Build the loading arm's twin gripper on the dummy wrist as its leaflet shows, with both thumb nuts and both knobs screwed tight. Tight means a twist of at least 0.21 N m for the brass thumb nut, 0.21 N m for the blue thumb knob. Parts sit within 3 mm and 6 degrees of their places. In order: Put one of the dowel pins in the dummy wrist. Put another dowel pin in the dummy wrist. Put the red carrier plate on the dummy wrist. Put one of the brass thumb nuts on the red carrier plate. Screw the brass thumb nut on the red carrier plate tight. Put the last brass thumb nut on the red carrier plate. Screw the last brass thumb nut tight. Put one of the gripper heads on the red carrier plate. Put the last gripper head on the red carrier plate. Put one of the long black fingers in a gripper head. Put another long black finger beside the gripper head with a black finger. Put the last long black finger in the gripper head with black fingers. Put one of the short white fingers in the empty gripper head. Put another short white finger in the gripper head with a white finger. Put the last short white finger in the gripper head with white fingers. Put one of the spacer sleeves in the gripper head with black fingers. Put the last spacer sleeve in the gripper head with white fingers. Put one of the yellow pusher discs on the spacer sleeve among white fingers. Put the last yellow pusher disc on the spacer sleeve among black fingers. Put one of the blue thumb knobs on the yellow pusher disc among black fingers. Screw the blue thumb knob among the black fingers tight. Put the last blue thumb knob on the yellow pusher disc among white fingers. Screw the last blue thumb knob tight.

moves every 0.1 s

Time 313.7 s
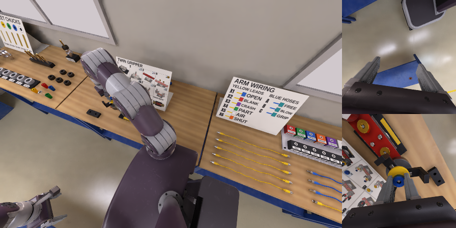C561 R402669375500600500418500442027e442570335 L376673229500600500560500420090e409556217 E431561

R501499498500557501500
R501499498500557501500
R501499498500558500500
R500499498500558501500
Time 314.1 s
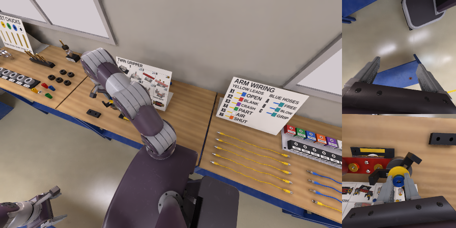C561 R402669375500600501403500525027e442570335 L376673229500600500560500420090e409556217 E431561

R500499498500557501500
R500499498500557501500
R500499498500558501500
R500499498500558501500
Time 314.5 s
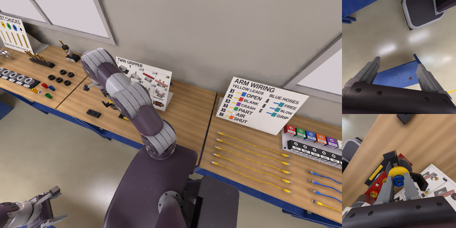C561 R402669375500600500456500590027e441570335 L375673229500600500560500420090e409556217 E431561

R500499498500558501500
R500499498500557501500
R500499499500551501500
R500499499500542500500
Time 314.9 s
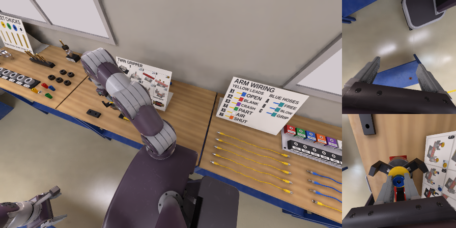C561 R402669375500600500534500594027e442570336 L375673229500600500560500420090e409556217 E431561

R500499499501525500500
hold
hold
hold
R500499499500500500514
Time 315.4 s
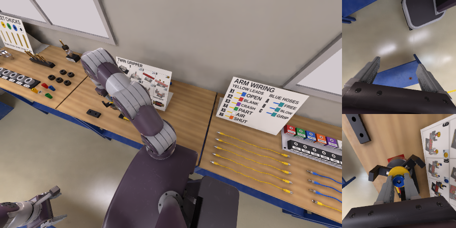C561 R402669375500600500546500589027e441570336 L375673229500600500560500420090e409556217 E431561

R500499499500500500511
hold
hold
R501499499501491500500
